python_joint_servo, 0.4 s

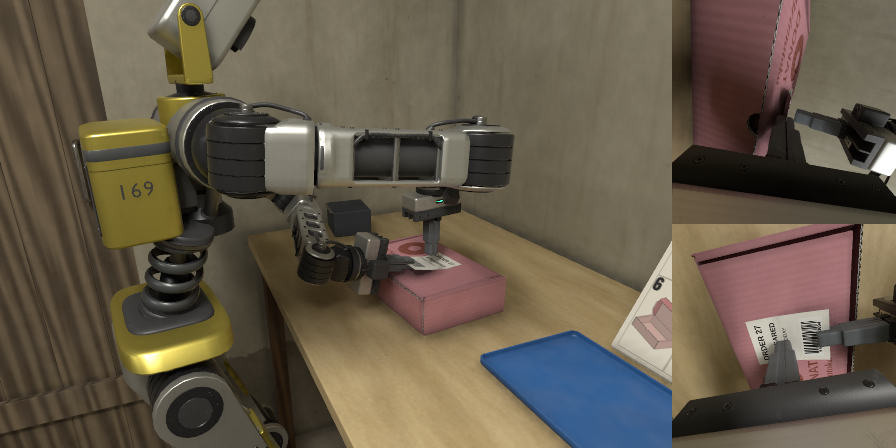R joints 85 22 -94 88 -95 84 -22, 466 -60 108, 0 0 -100, -100 3 0, 0. L joints 53 1 -108 101 -23 -108 -168, 406 -57 90, 97 3 -24, 24 -2 97, 0. Torso joints 426. Base. Camera -119 -773 477, 43 84 -32, 88 -47 -5
right.servo_j([1.475, 0.379, -1.645, 1.527, -1.654, 1.458, -0.382])
right.gripper.move(0.000)
left.servo_j([0.918, 0.024, -1.891, 1.769, -0.405, -1.884, -2.930])
left.gripper.move(0.000)
torso.move(0.426)
base.move(0.000, 0.000, 0.000)

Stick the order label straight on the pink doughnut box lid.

right.servo_j([1.475, 0.379, -1.644, 1.527, -1.652, 1.459, -0.382])
left.servo_j([0.917, 0.023, -1.893, 1.774, -0.407, -1.890, -2.931])
